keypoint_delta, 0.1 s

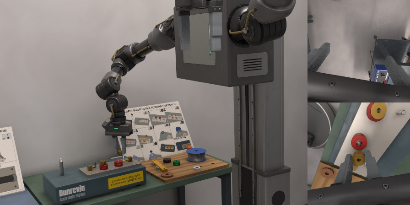R -171 500 1726, 0 100 0, -94 0 33, 24. L 93 32 858, 0 100 0, 41 0 -91, 110. Base. Camera 1417, -1 17 99, 100 5 0

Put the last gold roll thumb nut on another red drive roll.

R490507487478500509523500490 L501500500 B500500500
